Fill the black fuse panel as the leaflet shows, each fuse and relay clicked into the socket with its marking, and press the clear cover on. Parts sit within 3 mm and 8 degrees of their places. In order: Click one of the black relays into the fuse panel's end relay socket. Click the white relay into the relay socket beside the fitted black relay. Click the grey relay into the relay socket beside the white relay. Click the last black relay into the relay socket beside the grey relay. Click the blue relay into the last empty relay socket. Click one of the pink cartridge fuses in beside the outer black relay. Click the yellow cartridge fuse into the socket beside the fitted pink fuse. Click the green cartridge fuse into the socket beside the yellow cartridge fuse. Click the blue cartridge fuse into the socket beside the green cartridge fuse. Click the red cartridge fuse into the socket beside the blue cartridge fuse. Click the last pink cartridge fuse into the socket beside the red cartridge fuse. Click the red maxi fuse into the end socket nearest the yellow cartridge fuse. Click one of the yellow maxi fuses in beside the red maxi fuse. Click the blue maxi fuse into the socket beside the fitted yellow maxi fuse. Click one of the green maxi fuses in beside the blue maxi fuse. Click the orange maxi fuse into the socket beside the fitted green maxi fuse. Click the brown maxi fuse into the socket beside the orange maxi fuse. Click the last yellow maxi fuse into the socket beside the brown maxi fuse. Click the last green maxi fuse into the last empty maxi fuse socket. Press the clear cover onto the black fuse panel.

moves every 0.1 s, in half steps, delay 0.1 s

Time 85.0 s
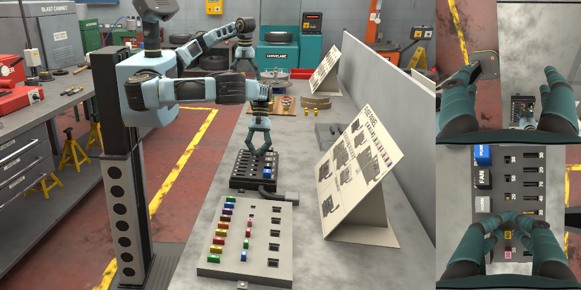C524 R535635540492590458402500519000t519497630i519506631m481517631r481483631e508564497 L528586638500600500598500481112t519566631i519434631m481434631r481566631e476556688

hold
R498482499
R498466495
R494454473
R488454447
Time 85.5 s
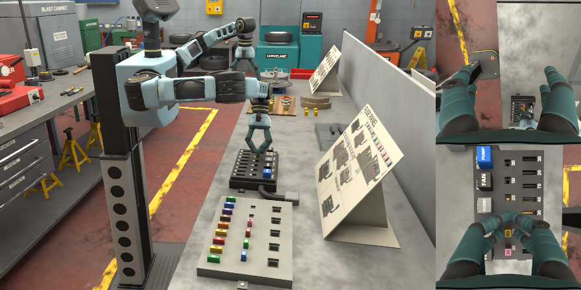C524 R535632540492590458402500519000t519497630i519506631m481517631r481483631e507563497 L529586638500600500598500481112t519566631i519434631m481434631r481566631e476556688

R482466410
R479482382
R475494365e449480391
R473502360
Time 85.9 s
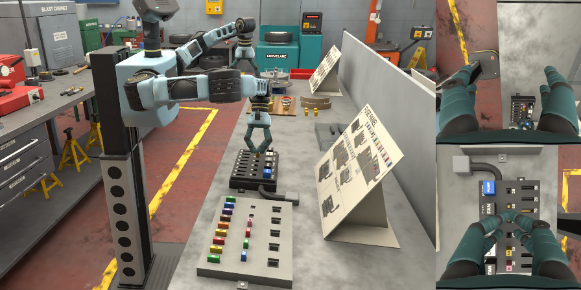C524 R533627525492591459402500518000t519497630i519506631m481517631r481483631e503559484 L528586638500600500598500481112t519566631i519434631m481434631r481566631e476556688

R471504359
R472504357
R472504357
R474504358
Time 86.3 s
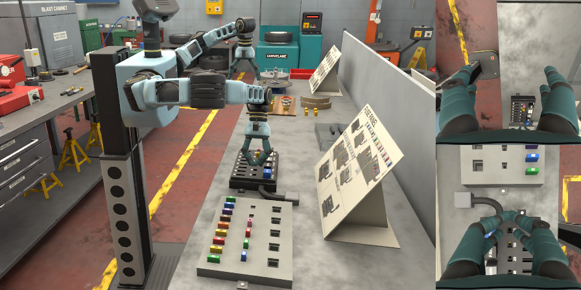C524 R529627501492591459402500518000t519497630i519506631m481517631r481483631e492557465 L528586638500600500598500481112t519566631i519434631m481434631r481566631e476556688

R472504357
R472504357
R472504357
R472504357
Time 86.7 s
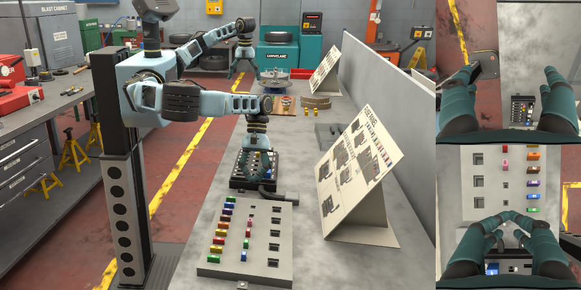C524 R525628477492591459402500519000t519497630i519506631m481517631r481483631e476560451 L528586638500600500598500481112t519566631i519434631m481434631r481566631e476556688

R472504357e410518461
R474502358
R474504358
R474504358
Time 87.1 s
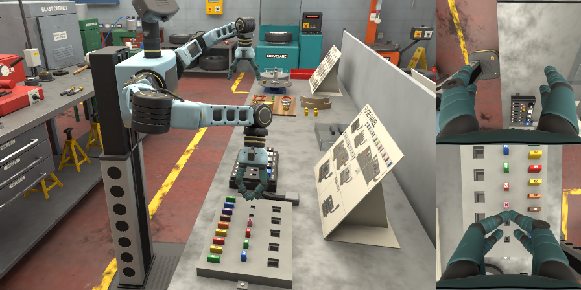C524 R521629453492591459402499519000t519497630i519506631m481517631r481483631e460563443 L528586638500600500598500481112t519566631i519434631m481434631r481566631e476556688

R472508357
R472512362
R475524380
R480534404
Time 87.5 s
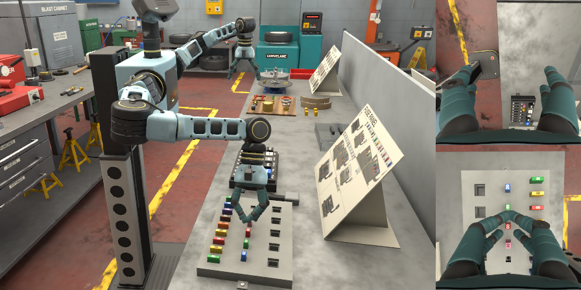C524 R518630429492591459402499519000t519497630i519506631m481517631r481483631e448568440 L528586638500600500598500481112t519566631i519434631m481434631r481566631e476556688

R487538440
R493538471
R496532489
R496522498
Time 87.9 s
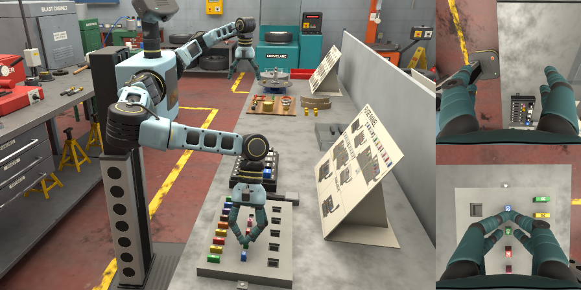C524 R516637419491591459402499519000t519497630i519506631m481517631r481483631e446570440 L528586638500600500598500481112t519566631i519434631m481434631r481566631e476556688

R497514501
hold
hold
R498502499
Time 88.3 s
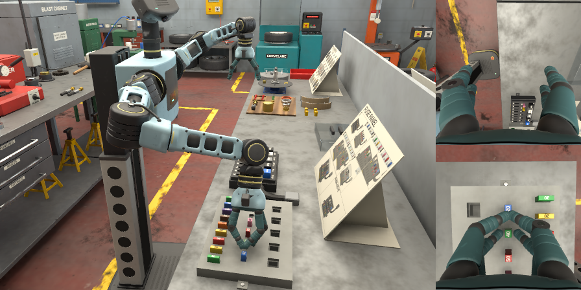C524 R516639419492590458402499519000t519497630i519506631m481517631r481483631e446570440 L528586638500600500598500481112t519566631i519434631m481434631r481566631e476556688

hold
R497500501
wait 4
R499498502
hold
hold
Rt500499502i500498500m500495500r500506500
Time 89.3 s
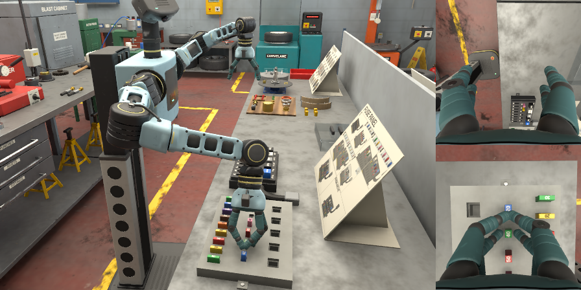C524 R516640419492590458402499519000t519497630i519506631m481517631r481483631e446570440 L528586638500600500598500481112t519566631i519434631m481434631r481566631e476556688

hold
R497498501t500500501m500495500r500506500
Rm500495500r500506500
Rt500506497i500490495m500494497r500507497
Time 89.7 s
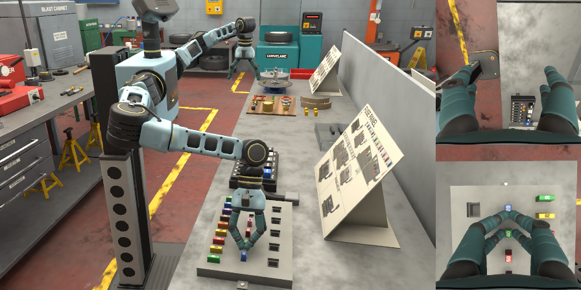C524 R516640419492590458402499519000t519494632i519508633m481513632r481488632e446570440 L528586638500600500598500481112t519566631i519434631m481434631r481566631e476556688

Rt500514492i500477487m500480490r500520489
Rt500523486i500465475m500467479r500533478
Rt500528480i500458464m500460469r500539469
R497492501m500460470r500539470
R497474501m500461470
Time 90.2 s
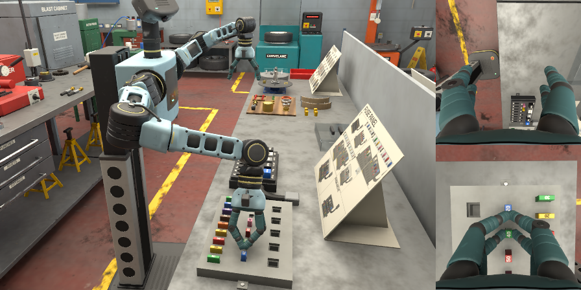C524 R516640419492590458402499519000t519497630i519506632m481511631r481490631e446570440 L528586638500600500598500481112t519566631i519434631m481434631r481566631e476556688

R498452506t500526482
R500430515
R505420535
R510432568
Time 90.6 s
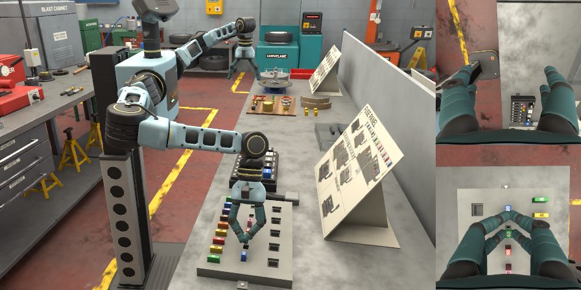C524 R516633420492591458402500518000t519497630i519506632m481511631r481490631e445570440 L528586638500600500598500481112t519566631i519434631m481434631r481566631e476556688

R516452600
R519474623
R521488633
R521496638e571474513
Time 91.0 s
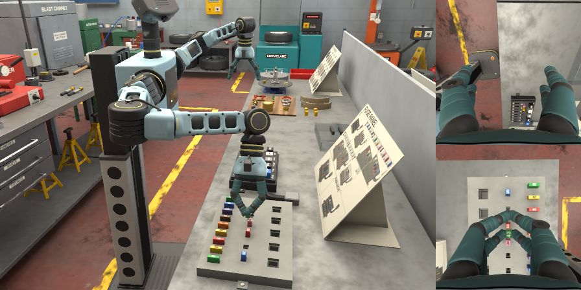C524 R518624434492590458402500518000t519497630i519506632m481511631r481490631e448568440 L528586638500600500598500481112t519566631i519434631m481434631r481566631e476556688

R521498638e577472518
R519500637e583472525
R519502637e592472535
R519500637e595472543
